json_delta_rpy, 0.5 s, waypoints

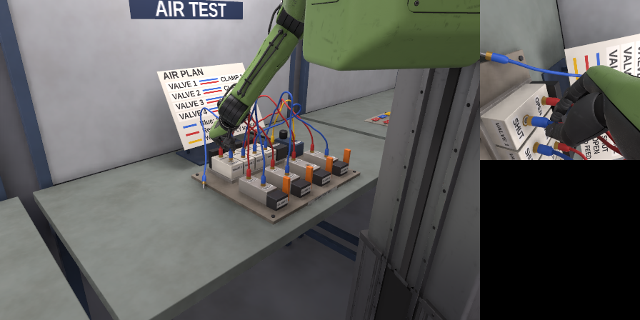R 123 -628 978, -50 -43 -75, 70 -71 -6, 0, tips 21 38 125, 22 56 124, 6 33 91, -11 41 109. Base. Camera 300 370 1361, -19 -90 -39, -98 20 0

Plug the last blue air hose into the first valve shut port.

{"arm": {"position": {"x": 0.3, "y": 0.6, "z": -1.2}, "rotation": {"roll": -0.2, "pitch": -0.1, "yaw": 0.1}, "thumb": {"thumb_x": 0.3, "thumb_y": 8.9, "thumb_z": -2.7}, "index": {"index_x": -0.8, "index_y": -8.3, "index_z": -3.5}, "middle": {"middle_x": 0.0, "middle_y": -0.2, "middle_z": 0.0}, "ring": {"ring_x": 0.2, "ring_y": -0.3, "ring_z": -0.2}}}
